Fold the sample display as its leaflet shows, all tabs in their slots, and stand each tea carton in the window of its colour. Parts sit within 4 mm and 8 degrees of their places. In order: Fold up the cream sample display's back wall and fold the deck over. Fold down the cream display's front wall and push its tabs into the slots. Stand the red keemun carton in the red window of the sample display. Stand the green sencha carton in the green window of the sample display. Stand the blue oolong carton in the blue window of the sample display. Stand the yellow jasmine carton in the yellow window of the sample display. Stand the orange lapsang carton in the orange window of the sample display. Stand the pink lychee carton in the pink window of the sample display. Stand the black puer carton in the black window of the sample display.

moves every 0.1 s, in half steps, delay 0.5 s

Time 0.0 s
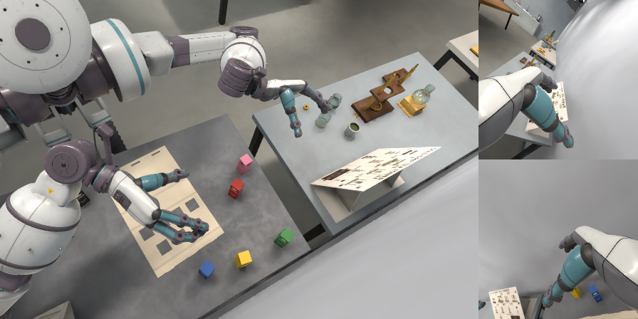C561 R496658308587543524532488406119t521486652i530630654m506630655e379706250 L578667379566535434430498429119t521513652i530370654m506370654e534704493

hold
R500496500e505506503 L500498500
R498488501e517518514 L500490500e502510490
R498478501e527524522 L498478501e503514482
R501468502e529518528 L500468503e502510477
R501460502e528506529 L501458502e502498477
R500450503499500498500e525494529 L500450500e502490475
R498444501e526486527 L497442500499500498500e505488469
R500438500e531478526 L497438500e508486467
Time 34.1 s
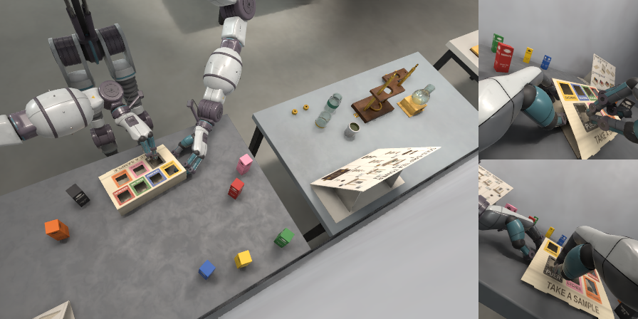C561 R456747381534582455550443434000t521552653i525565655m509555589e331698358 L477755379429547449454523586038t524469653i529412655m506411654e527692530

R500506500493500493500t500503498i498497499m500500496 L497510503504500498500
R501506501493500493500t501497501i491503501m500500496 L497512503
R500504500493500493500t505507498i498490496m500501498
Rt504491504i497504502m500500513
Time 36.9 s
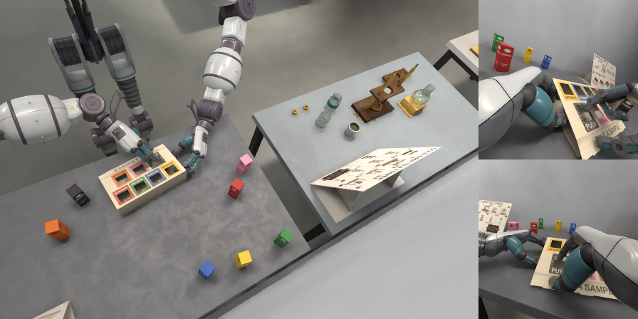C561 R455749383560580498544464418029t522522653i523589655m509555593e313688355 L476755379429548449453522586037t524469653i529412655m507410654e527692530

R495500493522482485500e472486504
Rt499501499
R500502497506496497500
R501500499t499499500
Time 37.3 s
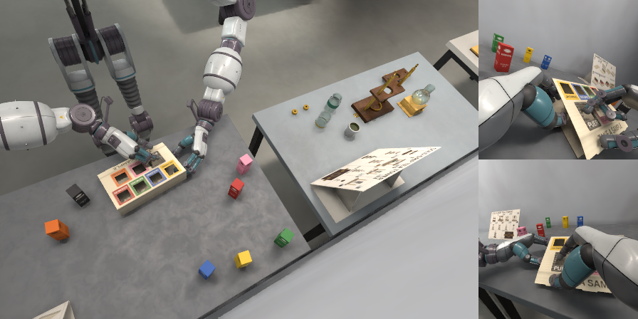C561 R455748384568570522552476418024t522527654i523589655m509555593e303681354 L476755379429548449454522586038t524469653i530412655m507410654e527692530

hold
R501500499500500503500
R503498494502494513500e513476477
R504494490503486524500e529448450
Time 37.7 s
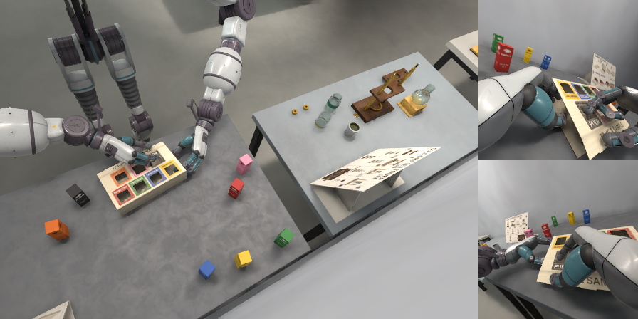C561 R454748384570562534557480420022t522529653i523589655m509555593e300679355 L476755379429548449454522586038t524469653i530412655m507410654e527692530

R506492487503480532500e545424433
R505492488505478537500e559412424
R505492488505478537500e570406423
R504494490503480538500e581402425
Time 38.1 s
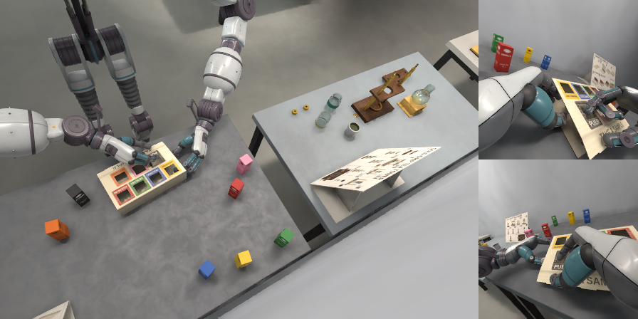C561 R454748384569563535557481420023t521528654i523589655m509555593e300679354 L476755379429548449454522586038t524469653i530412655m507410654e527692530

R505494491499486540500
R506496497495490541500
R506500500491494543500
R506500500491496543500
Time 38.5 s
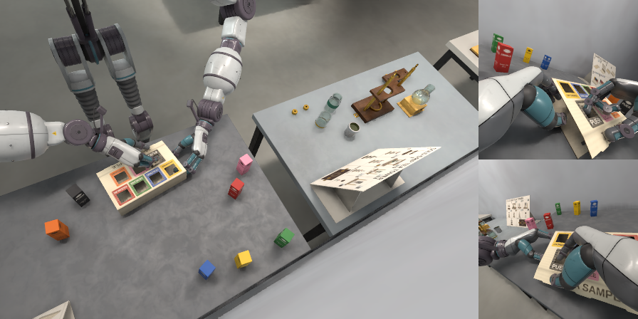C561 R454747382550574544569497428023t521528654i523588655m509555593e307667344 L476755379429548449454522586038t524469653i530412655m507410654e527691530

R504500501489496544500e624418467
R503502503488498543500i499500500
R505502507485500540500e625440487
R503506511482502541500
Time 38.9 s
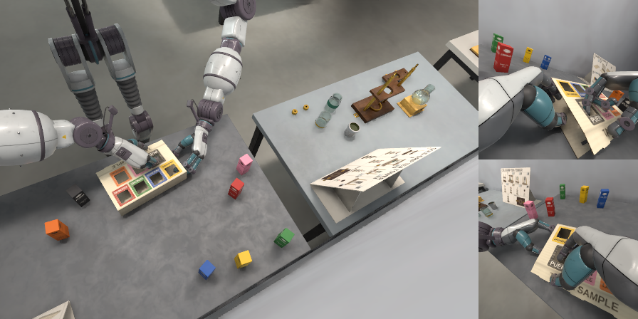C561 R454747382526584547573515433023t521528654i523588655m509555593e323650331 L476755379429548449454522586038t524469653i530412655m507410654e527691530

R505506513481504539500
R502506513481504536500
R502504510487502526500
R502502504494500513500m499500500
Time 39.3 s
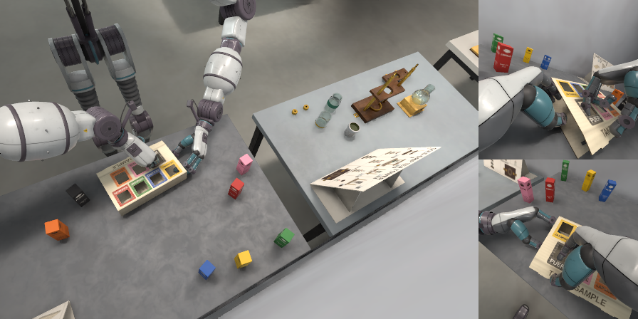C561 R454747382499591541566531432023t521528654i522588655m509555593e350634324 L476755379429548449454522586038t524469653i530412655m507410654e527691530

hold
R501500499499500501500
R500500500
hold
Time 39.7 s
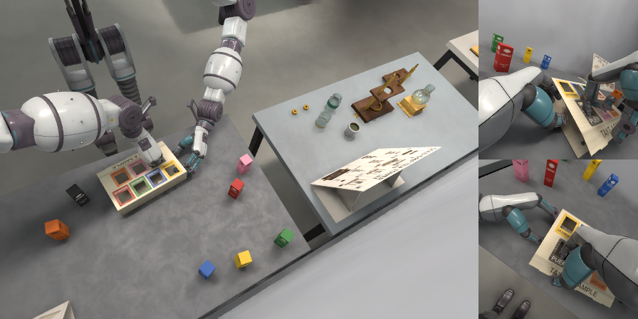C561 R453748384481593532557537427023t521528654i522588655m509555593e367630324 L476755379429548449454522586038t524469653i530412655m507410654e527692530

R503502497t500505500i500497500
R504504493t501506500i501495500
R504506493496500496500t501506500i501495500e504500501
R501506499487500491500i500495500
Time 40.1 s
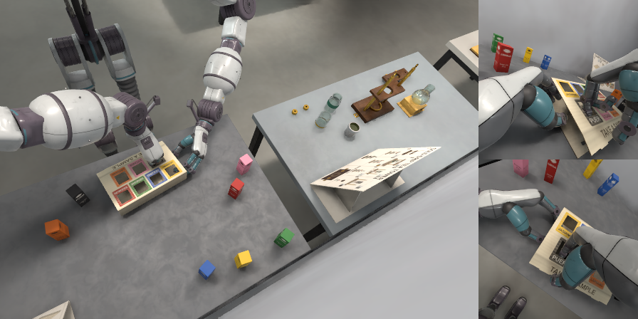C561 R453748384478593530556537426023t521528654i522588655m508555593e372629325 L476755379429548449454522586038t524469653i530412655m507410654e527692530

R499504504478500483500t500506499i500495499m501500499
R495504506473500479500t501515496i502486496m501500496
R492504509472500477500t499500500i500499500m500500501
R493504510472500477500i500502501e486562509
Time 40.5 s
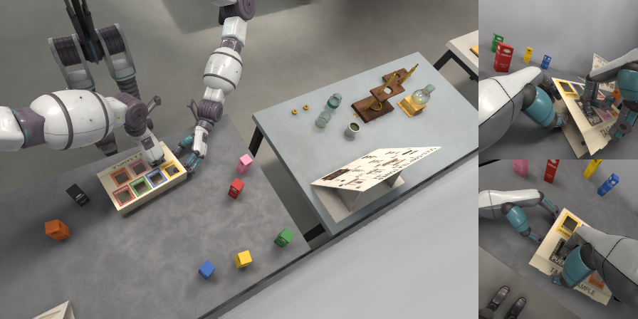C561 R454748383478593529556536426016t522533654i523584655m508554593e372629325 L476755379429548449454522586038t524469653i530412655m507410654e527692530

R496502507475500480500t499496501e481566509
Rt500497500e485544508
Ri500498500
R500502500
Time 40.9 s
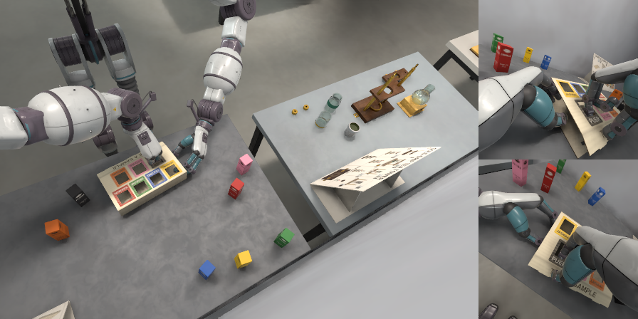C561 R454749384490599513559516421008t522538653i523580654m509554590e372635326 L476755379429548449454522586038t524469653i530412655m507410654e527692530

hold
Ri500497499
hold
hold
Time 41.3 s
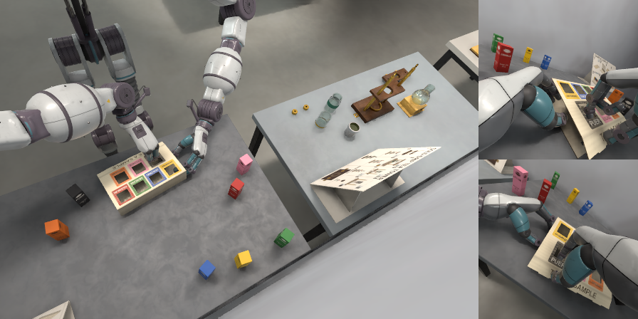C561 R453749384499600502560502420014t521535653i523583655m508554593e369643327 L476755379429548449454522586038t524469653i530412655m507410654e527692530

Ri500497499
R499500501t500502500i500495499m500500499
Rt500508499i501491498m500500497
Rt501513497i502486497m500499496
Ri502485496m500500496
Rt501508498i502489497m500500496
R501500499499500499500t500505499i501492498m500500496
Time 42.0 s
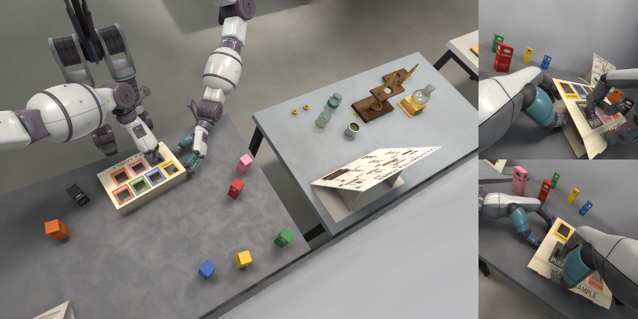C561 R453749384499600502560502420014t521534653i523582655m508554593e369643327 L476755379429548449454522586038t524469653i530412655m507410654e527692530

Rt500504499i501494499m500500496
R500500500503500503500t500502499i500496499m500500499
R499498504513500512500t500501500i500499500m500500502
R500494503522500517500t501500500i500500499
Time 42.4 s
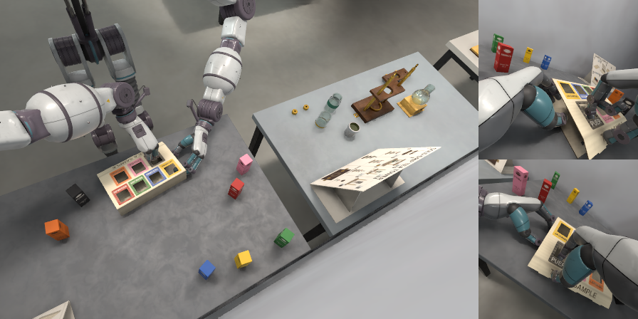C561 R453749384499600502560503420010t522537653i523581655m508554589e369643327 L476755379429548449454523586037t524469653i530412655m507410654e527692530

R503494500527500521500t500499500m500500502e500462492
R504496496527500521500t500498500i500499500
R505496494525500520500t500498500i500501500
R504498493520500513500t500494500i500504500
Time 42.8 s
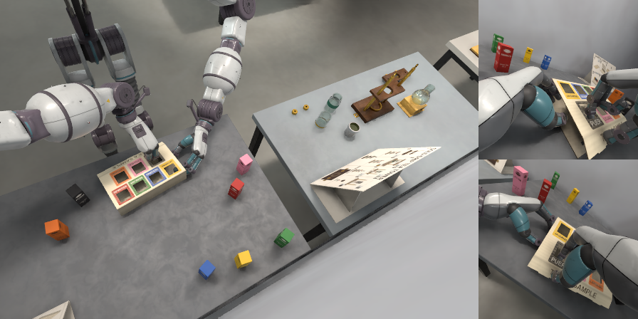C561 R453749385498600503560503420011t522536653i523581655m508554585e369643327 L476755379429548449454523586037t524469653i530412655m507410654e527692530

Rt500492500i499506500m500500503
R501500496
Rm500500503
Rm500501504
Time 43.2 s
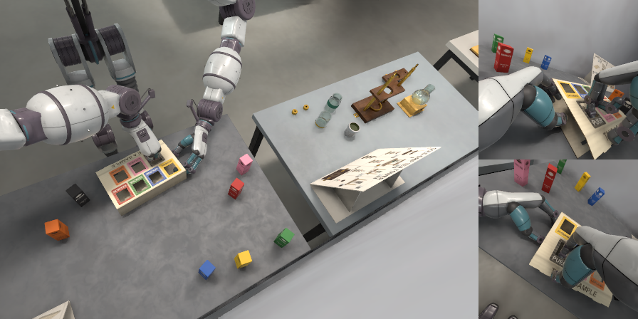C561 R453748385485597519558524422012t522536653i523583654m509554588e369637326 L476755379429548449453523586038t524469653i530412655m507410654e526692530

Ri500501500
Rt500499501m500500502
hold
Ri500499500
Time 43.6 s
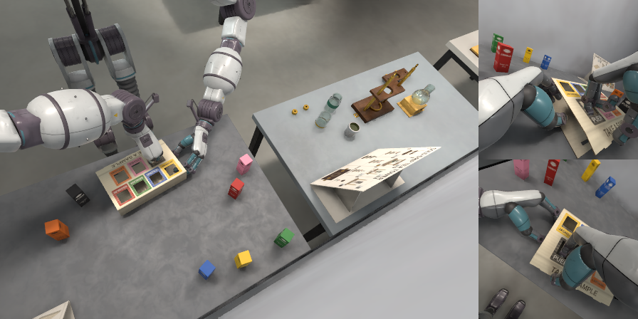C561 R453748385480594528557534425022t521528653i522588655m509554590e368635325 L476755379429548449454522586038t524469653i530412655m507410654e527692530

R500502500497500497500t500504500i500495500
R499502501490500493500t500506500e504504501
R499504501484500488500t500506500i500495500
R499504501481500485500t500505500i501495500
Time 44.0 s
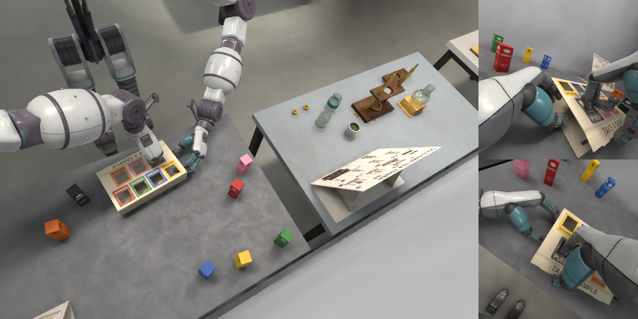C561 R453747385480594528557534425025t521527653i522590655m509554594e368635325 L476755379429548449454522586038t524469653i530412655m507410654e527692530

R499506501481500485500t500499500i501494500
R500504500479500484500t501507498i501493498m500500499e506522505
R501504501479500484500t501517495i502485495m500500496
R503502500479500484500t502528492i503478493
R503504500479500484500m500500496
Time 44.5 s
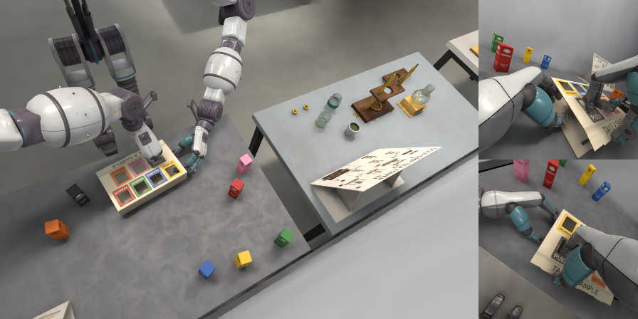C561 R453748385485597520558525423017t521532654i523585655m509554593e368637326 L476755379429548449454522586038t524469653i530412655m507410654e527691530

R501504501476500481500i503482494m500500496
R501504501475500480500t502517495i502486496m500500496e489560515
R501502501474500481500t502513496m500500496e485564516
R503502497472500480500t503514495i502488496m500500496e485566519
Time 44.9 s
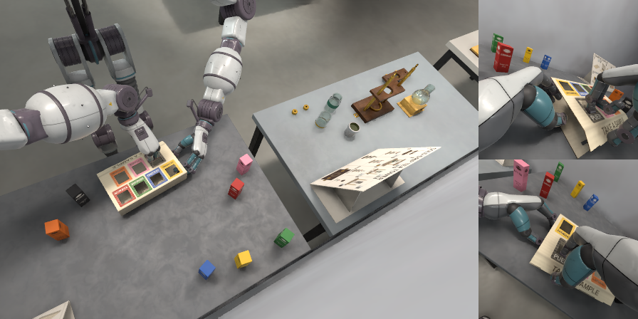C561 R453749385495600507560508420011t521535652i524578653m509554591e369641327 L476755379429548449454522586038t524469653i530412655m507410654e527691530

R506500497472498477500t502515495i502486495m500500496e483566522
R504502498478500483500t502516495m500500496
Rm500500497
Rm500501497
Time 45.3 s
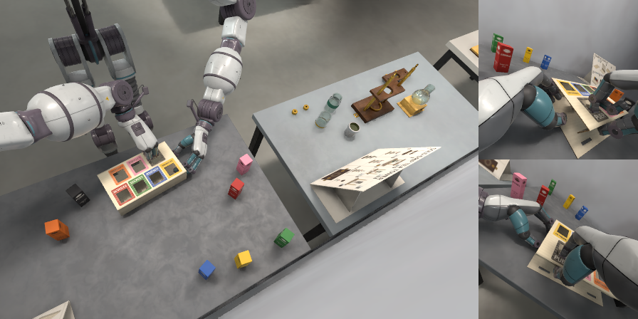C561 R454749384506600494560491420000t522548650i525568651m509554586e369648328 L476755379429548449454522586038t524469653i530412655m507410654e527691530

Rt503515494
hold
R501500501496498496500e489516506
R501498501484498488500e473550518
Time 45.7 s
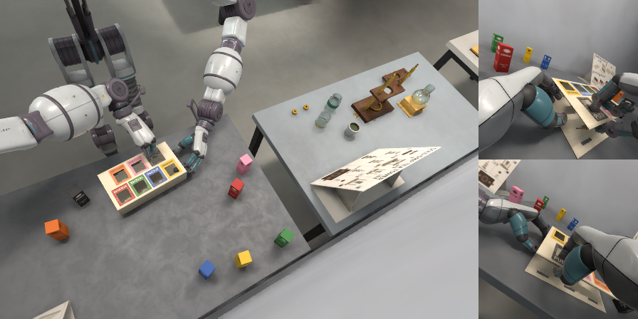C561 R455749383518595476557470424000t522549650i525568652m509554581e366660332 L476755379429548449454522586038t524469653i530412655m507410654e527691530

R501498501475500480500e459576530
R500502503475500480500t503515495i503485495e458576535
R501502501479500484500e466558529
hold
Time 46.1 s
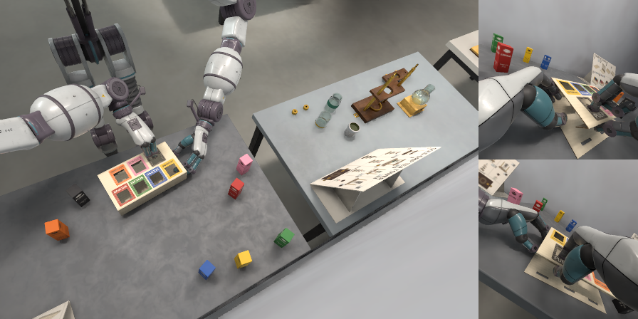C561 R455749382519595475557469424000t522549650i525568652m509555579e365661332 L476755379429548449454522586038t524469653i530412655m506410654e527691530

Rt501510496i501490496
Rt501511496i501489496
hold
Rt502512496i502488495
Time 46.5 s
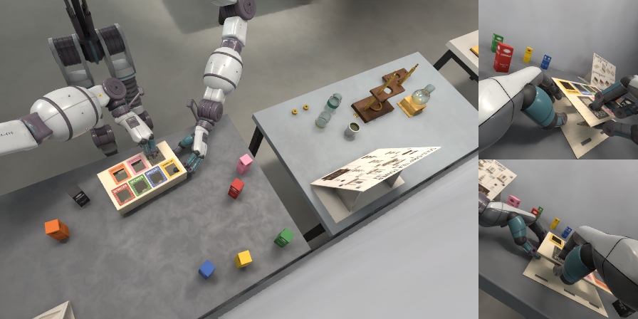C561 R455748382527589464553455428000t523550650i525568652m509555578e359671337 L476755379429548449454522586038t524469653i530412655m507410654e527691530

Ri503484493
R501500499503500497500t503510497i502489496e486506501
R503496497514502491500t501503499i500497499e454514506
R504496496528502485500t501500500i499500500e427514506
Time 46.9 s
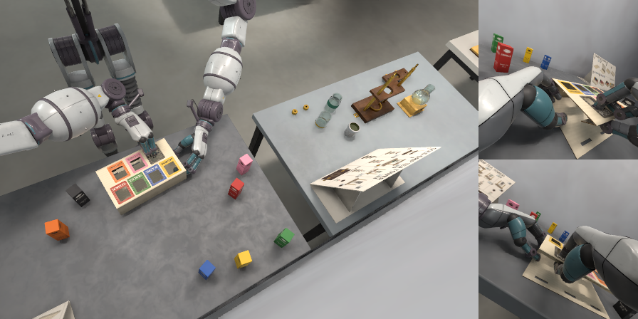C561 R456748382530586460552450431000t522555649i526563651m509555578e357675339 L476755379429548449454522586038t524469653i530412655m506410654e527691530

R501496496532498480500t501500499
R497504497533494479500t501500499i500500499
R496504499531492477500i500500499
R494504497531492477500t502499499i500503499e433478493
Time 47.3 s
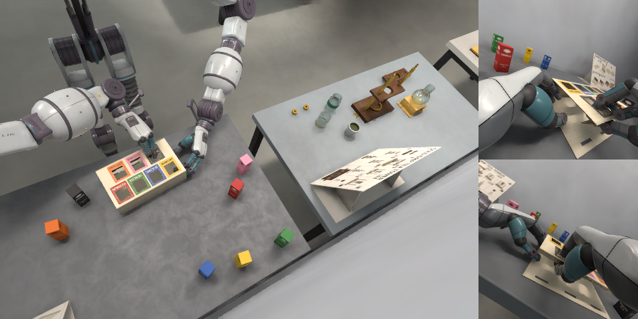C561 R456748382531586460552450431000t519553650i526566653m509555578e356675339 L476755379429548449454522586038t524469653i530412655m506410654e527691530

R493502499531490477500t503490501i499510501m500500503
R494502497531488477500t504482502i498515502m500499511
R493502499530486476500t504477503i498516502m500499509e436474499
R494502497530486476500t502481502m500497511
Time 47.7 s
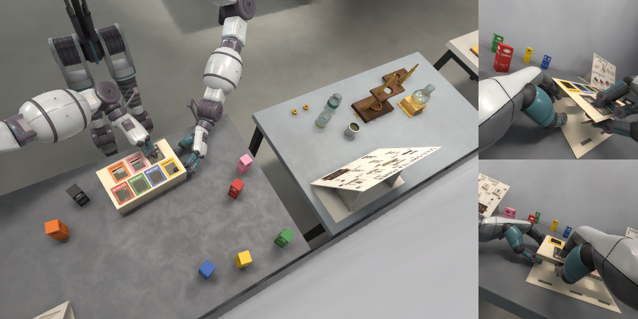C561 R456748383543588480546459421000t518550650i525567653m509556578e339676340 L476755379429548449454522586038t524469653i530412655m507410654e527691530

R494502497530484476500t500494501i499505500m499500510
R494504497530482476500t499502500i499502500m499501510
R493502499529482477500m499503507e432502522
R493504499524484479500
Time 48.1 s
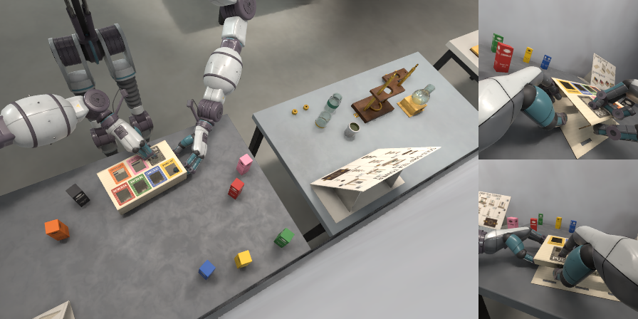C561 R456748383556583501546469417011t521536652i524580654m509554585e327671339 L476755379429548449454522586038t524469653i530412655m507410654e527691530

R496502499515488487500m500501503e457512523
Rm500501502
R501500499m501499500
Rm501499498
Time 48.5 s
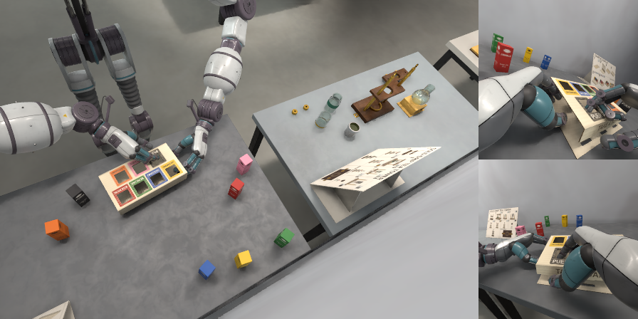C561 R455748384568570522551477417024t522526653i522588655m508554598e315669341 L476755379429548449454522586038t524469653i530412655m507410654e527691530

Rm500499497
Rm500500498
R500504500m500500497
R499510501m500499497e495512509
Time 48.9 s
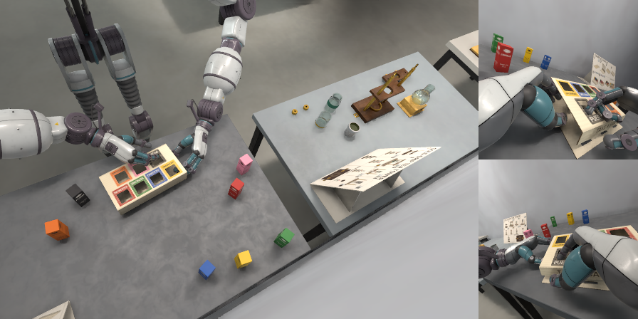C561 R454748385571563533555480419024t522527653i522589655m508555601e310671344 L476755379429548449454522586038t524469653i530412655m507410654e527691530

R499514501m500499497e491518513
Rm500500497
hold
Rm500500498
R500502500
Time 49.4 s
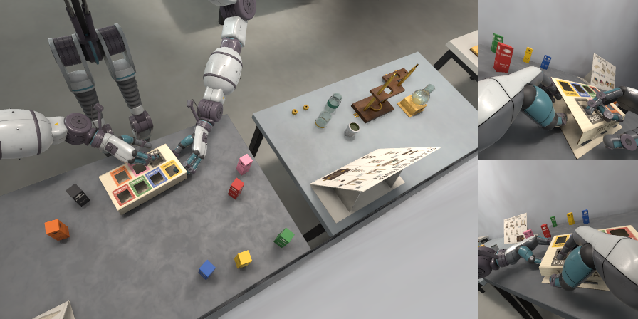C561 R454748385571563533555480419024t522527653i522588655m509555597e310671344 L476755379429548449454522586038t524469653i530412655m507410654e527691530

Rm500500499
R500504500
R501508499e493512510
R501512499e490518517
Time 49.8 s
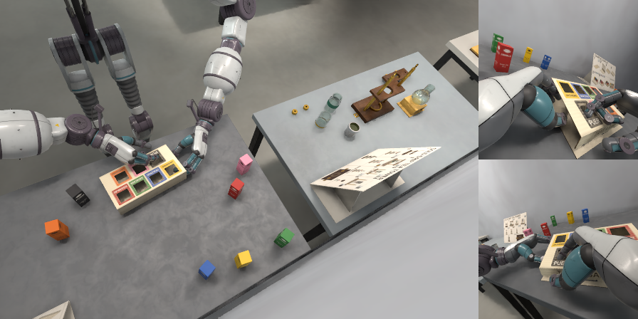C561 R454750385571563533555480419024t522527653i522588655m509554594e308673346 L476755379429548449454522586038t524469653i530412655m507410654e527692530

R500512500e488520519
R500508500e492512512 L500504500
L500496500
L503492503
L509490505
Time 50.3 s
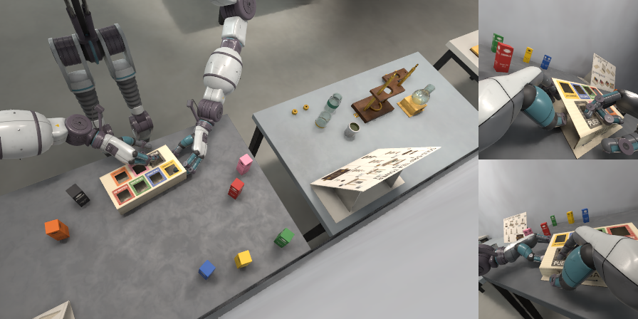C561 R454751385571563533555480419024t522527653i522588655m509554593e307675348 L476755379429548449454522586038t524469653i530412655m507410654e527691530

L526488519
L547488535m500501500
L544492535t499501500
Rm500500501 L524500519
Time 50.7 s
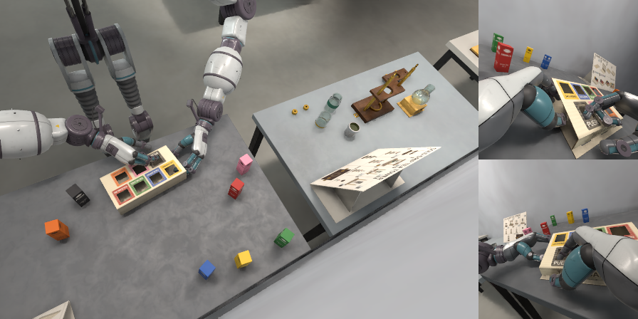C561 R454751385571563532555479419024t522527653i522588655m508554592e306676349 L476755380429549450454521586039t523470653i529412655m506410654e527691530

Lt500501500
L500502497
hold
hold
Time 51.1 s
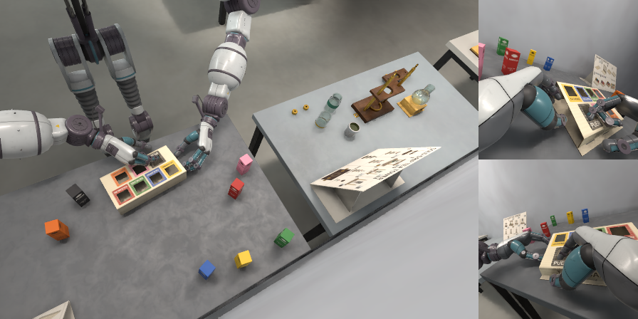C561 R454751385571563532555479419024t522527653i522588655m508554592e306676349 L484753385429549450454521586040t522472653i530412655m505412654e531684534

hold
L499504501
L500504503
L500504503
